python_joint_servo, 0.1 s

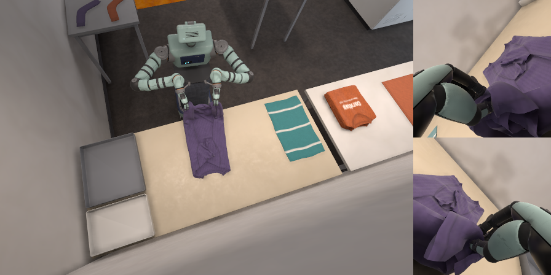R joints 91 63 -55 129 81 -106 110, 542 -108 171, 27 4 -96, 95 12 28, 0, tips 15 37 103, 18 50 106, 2 48 105. L joints 80 51 -39 127 84 -125 111, 546 103 175, 28 -2 -96, -96 8 -28, 0, tips 15 -37 102, 19 -51 106, 4 -49 105. Torso joints 136. Base. Camera 1237 -118 1430, -33 8 -94, 18 98 3
right.servo_j([1.592, 1.096, -0.951, 2.246, 1.412, -1.848, 1.918])
right.gripper.move(0.000)
right.move_thumb(0.015, 0.037, 0.103)
right.move_index(0.018, 0.050, 0.106)
right.move_middle(0.002, 0.048, 0.105)
left.servo_j([1.403, 0.888, -0.683, 2.211, 1.462, -2.187, 1.946])
left.gripper.move(0.000)
left.move_thumb(0.015, -0.037, 0.102)
left.move_index(0.019, -0.051, 0.106)
left.move_middle(0.004, -0.049, 0.105)
torso.move(0.136)
base.move(0.000, 0.000, 0.000)

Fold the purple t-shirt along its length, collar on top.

right.servo_j([1.590, 1.094, -0.951, 2.242, 1.409, -1.845, 1.914])
right.move_thumb(0.018, 0.065, 0.086)
right.move_index(0.016, 0.025, 0.093)
right.move_middle(0.004, 0.036, 0.099)
left.servo_j([1.401, 0.886, -0.683, 2.207, 1.457, -2.184, 1.941])
left.move_thumb(0.017, -0.064, 0.086)
left.move_index(0.016, -0.027, 0.094)
left.move_middle(0.004, -0.039, 0.099)
base.move(0.003, 0.000, 0.000)
